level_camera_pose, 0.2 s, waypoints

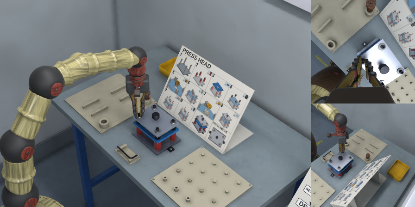R -85 1345 1512, 0 100 0, 100 0 6, 10. Base. Camera 1470, -1 65 76, 100 1 0
R479836628500600500600500506010 B500500500

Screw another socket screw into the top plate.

R479836628500600500590500457000
